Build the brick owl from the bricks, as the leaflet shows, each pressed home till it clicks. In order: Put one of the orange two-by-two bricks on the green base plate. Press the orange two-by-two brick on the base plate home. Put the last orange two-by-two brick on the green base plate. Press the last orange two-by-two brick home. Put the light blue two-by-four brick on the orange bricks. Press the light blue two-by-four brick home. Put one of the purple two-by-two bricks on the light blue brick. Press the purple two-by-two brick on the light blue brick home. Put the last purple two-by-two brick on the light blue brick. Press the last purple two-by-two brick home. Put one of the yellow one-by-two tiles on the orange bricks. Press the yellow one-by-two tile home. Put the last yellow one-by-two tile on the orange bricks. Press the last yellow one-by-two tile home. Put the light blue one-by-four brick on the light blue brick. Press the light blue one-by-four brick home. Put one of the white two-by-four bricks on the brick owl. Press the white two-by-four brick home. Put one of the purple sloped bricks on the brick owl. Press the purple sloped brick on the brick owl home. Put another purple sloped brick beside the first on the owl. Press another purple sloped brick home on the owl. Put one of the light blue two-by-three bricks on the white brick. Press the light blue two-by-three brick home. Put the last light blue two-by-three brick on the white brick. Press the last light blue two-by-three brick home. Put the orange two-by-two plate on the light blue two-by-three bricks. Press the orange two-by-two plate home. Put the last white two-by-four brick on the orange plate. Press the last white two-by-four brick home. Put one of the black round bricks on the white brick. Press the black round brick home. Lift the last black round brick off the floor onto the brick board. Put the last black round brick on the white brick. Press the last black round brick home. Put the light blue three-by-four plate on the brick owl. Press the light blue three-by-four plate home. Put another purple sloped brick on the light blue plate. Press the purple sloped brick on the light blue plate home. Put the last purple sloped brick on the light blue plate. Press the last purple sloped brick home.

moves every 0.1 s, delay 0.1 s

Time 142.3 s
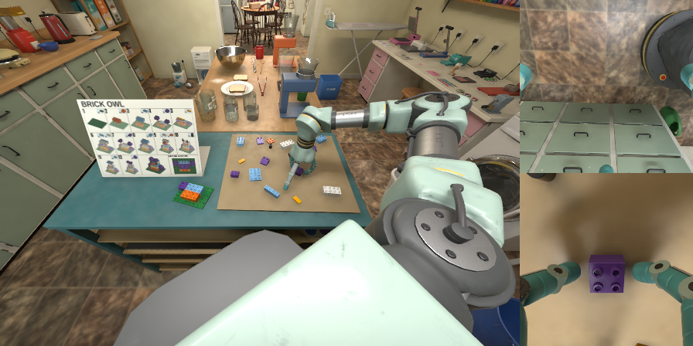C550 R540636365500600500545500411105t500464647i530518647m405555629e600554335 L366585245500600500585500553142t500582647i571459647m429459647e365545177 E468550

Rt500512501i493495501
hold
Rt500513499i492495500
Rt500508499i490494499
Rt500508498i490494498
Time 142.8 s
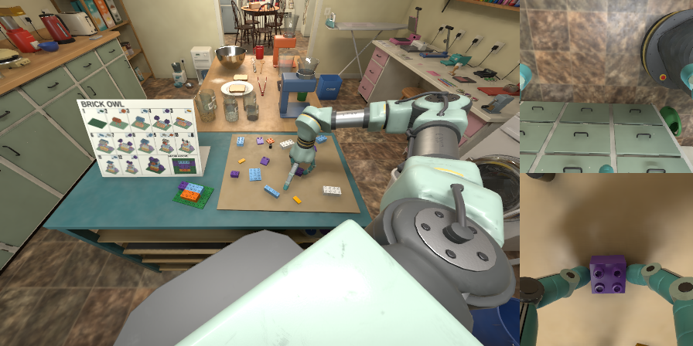C550 R540636365500600500545500411091t500477647i524514648m405555629e600554335 L366585245500600500585500553142t500582647i571459647m429459647e365545177 E468550

Rt500512497i490493498
Rt500515495i491491497
Rt500516494
Rt500515494
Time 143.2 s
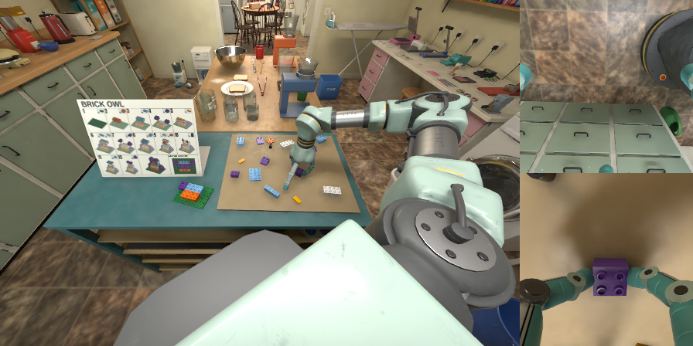C550 R540635366500600500545500411088t500481647i522517649m405555629e600554335 L366585245500600500585500553142t500582647i571459647m429459647e365545177 E468550

Rt500513494
hold
hold
R501498499
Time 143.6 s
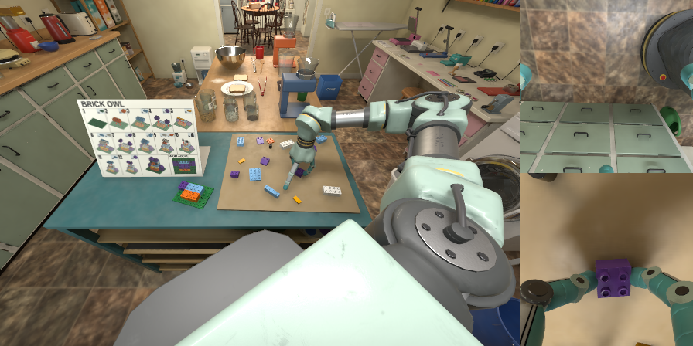C550 R540635366500600500545500411088t500484646i523519650m405555629e600554335 L366585245500600500585500553142t500582647i571459647m429459647e365545177 E468550

R501496499
R501492499
R501488499
R501484499
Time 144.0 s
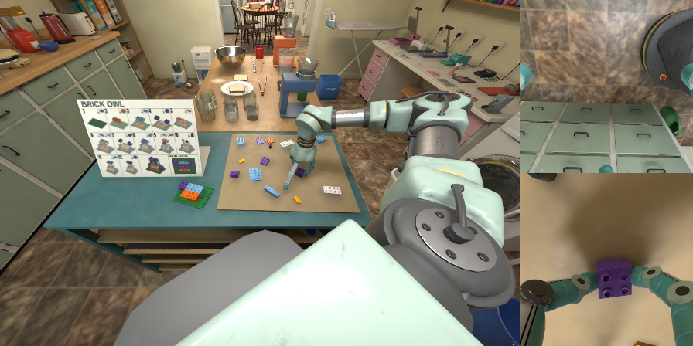C550 R540634365500600500545500411088t500485646i524519650m405555629e600554335 L366585245500600500585500553142t500582647i571459647m429459647e365545177 E468550

R501481499
R501478499
R500478499
R500483499
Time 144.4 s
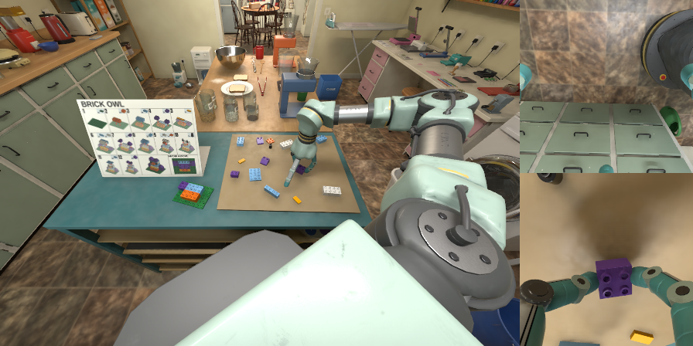C550 R540629365500600500545500411088t500485646i524519650m405555629e601552334 L366585245500600500585500553142t500582647i571459647m429459647e365545177 E468550

hold
hold
R501498499
hold
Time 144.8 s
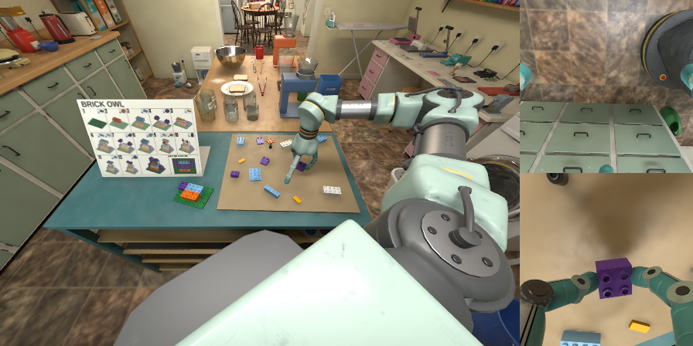C550 R540626365500600500545500411088t500485646i524519650m405555629e601551334 L366585245500600500585500553142t500582647i571459647m429459647e365545177 E468550

hold
R494499498500503500500
R486499496500506500500
R476499494499510500500
R469499492499513499500
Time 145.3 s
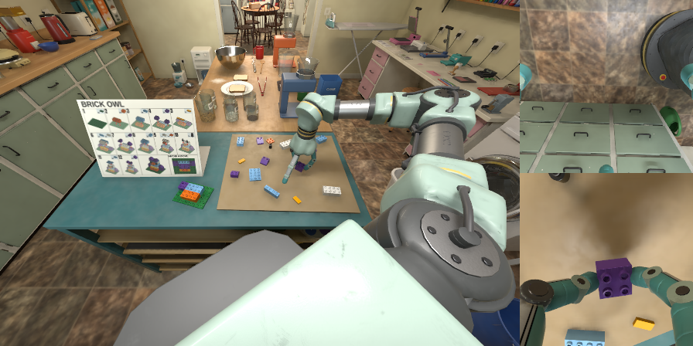C550 R537626365500600500540500409088t500485646i524519650m405555629e599551336 L366585245500600500585500553142t500582647i571459647m429459647e365545177 E468550

R461499490498517499500e468499522
R455499489498519499500
R451498488498521500500
R450498488498521500500
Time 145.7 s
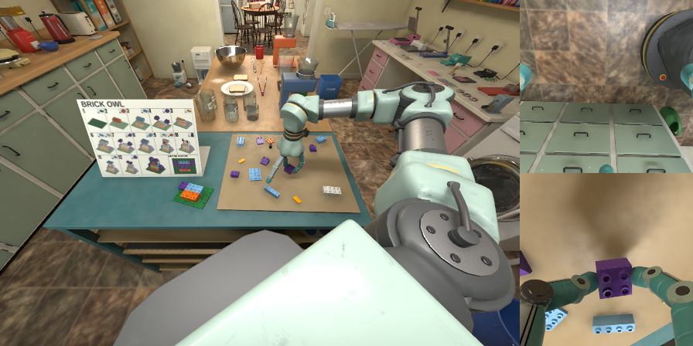C550 R523624366501600497522497403088t500485646i524519650m405555629e588550347 L365583249500600500585500553142t500582647i571459647m429459647e365543181 E468550

R450498488498521500500
R450499488498521500500
R450499487498522499500
R450499487498522499500
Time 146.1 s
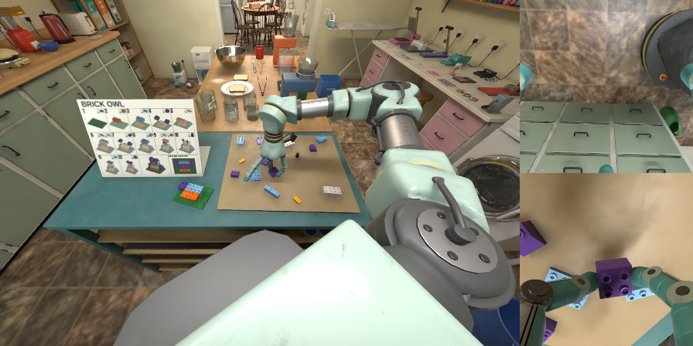C550 R507624363500600495499495400088t500485646i524519650m405555629e575552353 L365583249500600500585500553142t500582647i571459647m429459647e365543181 E468550

R450499487498522500500
R451499487498522500500
R451498487498521500500e454506509
R451499487497521500500
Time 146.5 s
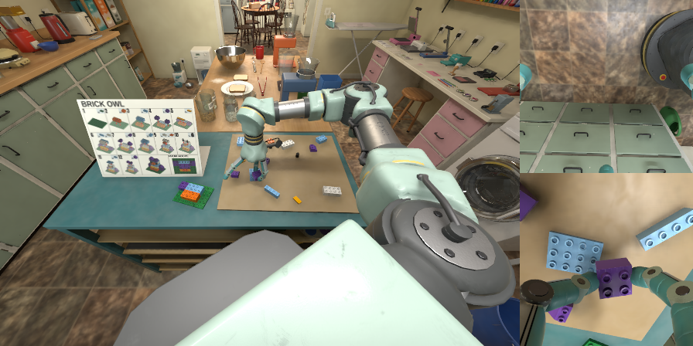C550 R491624359500600493476493403088t500485646i524519650m405555629e561554357 L365583249500600500585500553142t500582647i571459647m429459647e365543181 E468550

R451498487497521500500
R451499488498522500500
R451498488498522500500
R451499488498522500500
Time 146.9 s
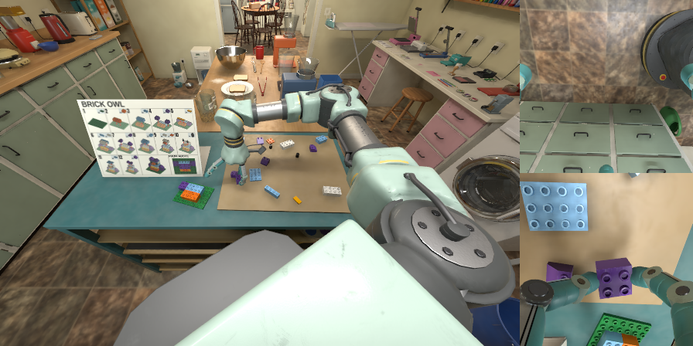C550 R475624355498600490454491412088t500485646i524519650m405555629e546557358 L365583249500600500585500553142t500582647i571459647m429459647e365543181 E468550

R451499488498521500500
R451499488498521500500
R452499487498521499500
R454501487498521499500
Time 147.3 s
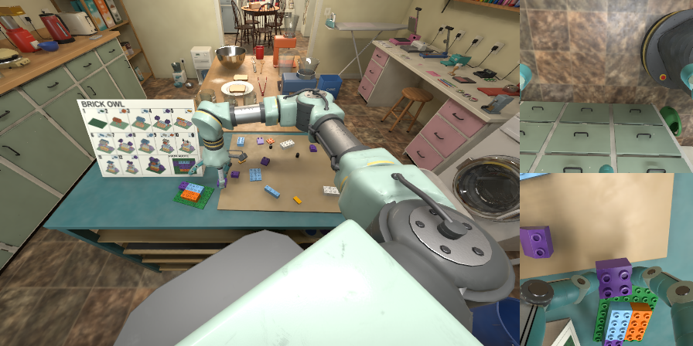C550 R459624351497599488435489425088t500485646i524519650m405555629e532559357 L365583249500600500585500553142t500582647i571459647m429459647e365543181 E468550

R463507490498517500500
R473514493499513500500
R485519496
R494520497
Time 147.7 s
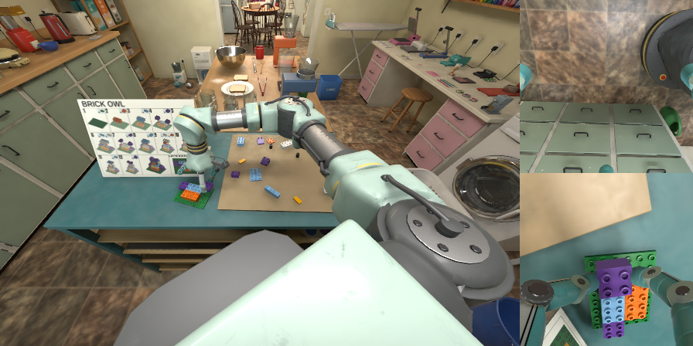C550 R450629345496599487423489437088t500485646i524519650m405555629e524565350 L366585245500600500585500553142t500582647i571459647m429459647e366545177 E468550

R499514499
hold
R501502499
hold
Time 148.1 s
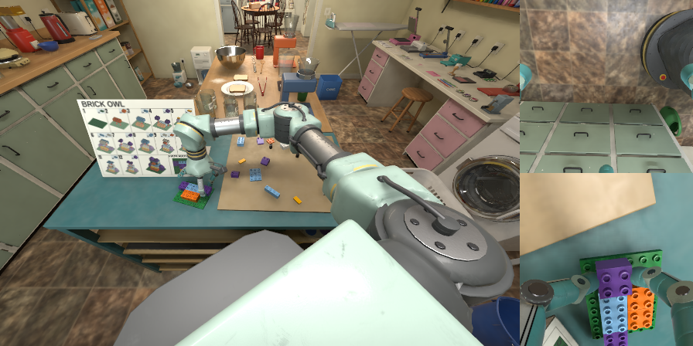C550 R448631349495599487423489438088t500485646i524519650m405555629e522566354 L365583249500600500585500553142t500582647i571459647m429459647e365543181 E468550

hold
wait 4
R503498500
hold
hold
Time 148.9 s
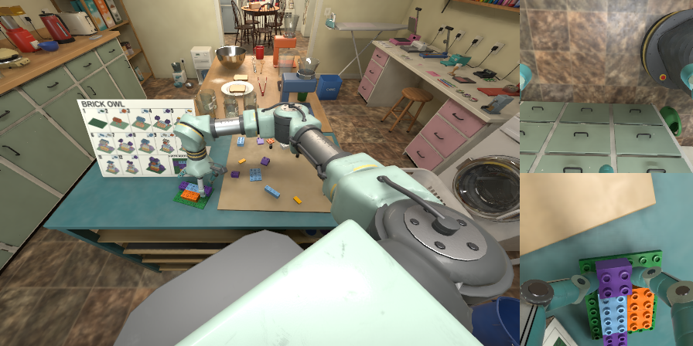C550 R450633344495599488423489438088t500485646i524519650m405555629e523568349 L366585245500600500585500553142t500582647i571459647m429459647e366545177 E468550

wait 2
R500500500
R500502501
R499503501499501500500
R499504501
